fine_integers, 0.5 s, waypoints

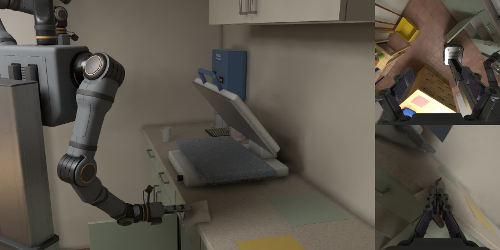R 338 -336 23, 77 -64 -7, -46 -62 64, 2. L 402 338 519, 0 0 -100, 0 -100 0, 106. Camera -775 -1001 685, 84 49 -25, 50 -86 -1
33841,-33556,2275,18188,39,13024,203,40230,33826,51853,31409,-3,-31,10600

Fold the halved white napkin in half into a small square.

33802,-33965,2698,17972,960,12939,13,40185,33811,51868,31411,-6,-13,10600
